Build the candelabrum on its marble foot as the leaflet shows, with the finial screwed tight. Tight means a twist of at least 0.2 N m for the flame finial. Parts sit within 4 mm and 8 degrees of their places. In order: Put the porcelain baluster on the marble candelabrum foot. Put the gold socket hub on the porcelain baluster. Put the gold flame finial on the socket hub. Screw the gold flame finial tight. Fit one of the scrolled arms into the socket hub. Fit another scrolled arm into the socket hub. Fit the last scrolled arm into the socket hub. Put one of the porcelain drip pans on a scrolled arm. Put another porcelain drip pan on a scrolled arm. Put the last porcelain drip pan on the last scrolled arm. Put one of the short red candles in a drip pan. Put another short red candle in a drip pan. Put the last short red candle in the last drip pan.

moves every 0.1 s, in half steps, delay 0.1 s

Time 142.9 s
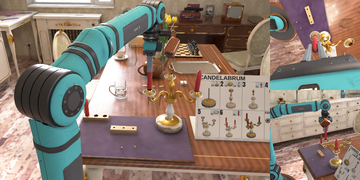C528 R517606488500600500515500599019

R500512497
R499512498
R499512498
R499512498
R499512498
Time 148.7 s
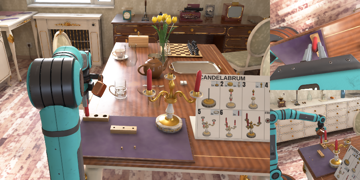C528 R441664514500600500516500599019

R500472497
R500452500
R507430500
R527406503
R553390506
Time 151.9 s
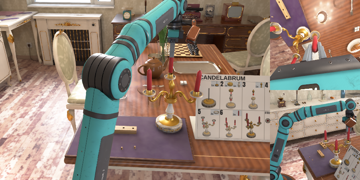C528 R545605530500600500516500599019

R498504494
R499506496
R498508497
R498510497
R498512497
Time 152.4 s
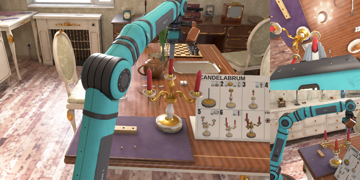C528 R545607530500600500516500599019

R499512496
R499512496
R499512496
R499512496
R498512497
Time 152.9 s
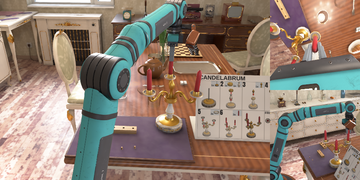C528 R545610530500600501516499599019

R498512497
R498512497
R498510497
R498506497
hold
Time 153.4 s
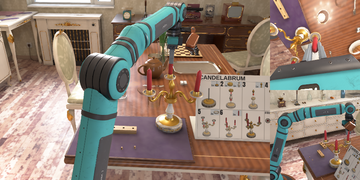C528 R545613530500600501516499599019

R499500496
R500496497
hold
hold
R498496497
hold
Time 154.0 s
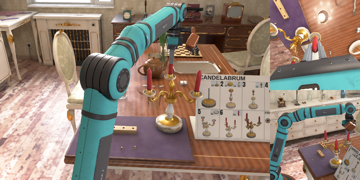C528 R545613530500600500516500599019

hold
R498498497500500500517
hold
hold
hold
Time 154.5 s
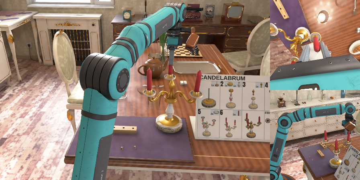C528 R545613530500600500516500599036

R500492497
R499482496
R499466496
R500442497
R498420494
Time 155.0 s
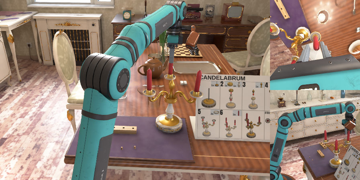C528 R545610530500600500516500599036

R490406483
R479402463
R468410442
R462426429
R462454429
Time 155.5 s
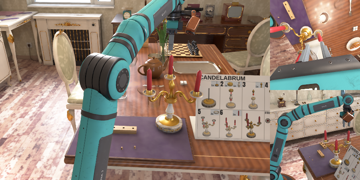C528 R542593524500600500516500599036

R467480440
R478504459
R488514476
R494512487
hold
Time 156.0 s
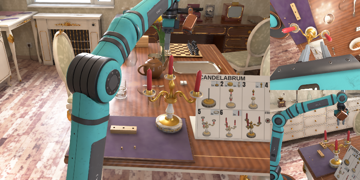C528 R537591515500600500516500599036

hold
hold
R500498497
hold
hold
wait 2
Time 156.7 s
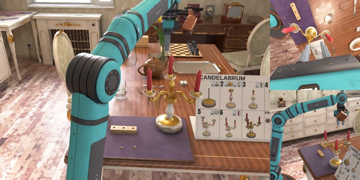C528 R537591515500600500516500599036

hold
hold
hold
hold
hold
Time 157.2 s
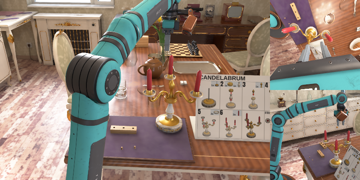C528 R537591515500600500516500599036

hold
hold
hold
hold
hold
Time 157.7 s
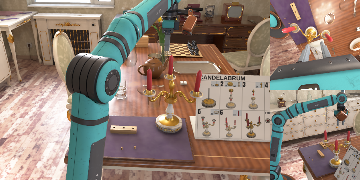C528 R537591515500600500516500599036

done
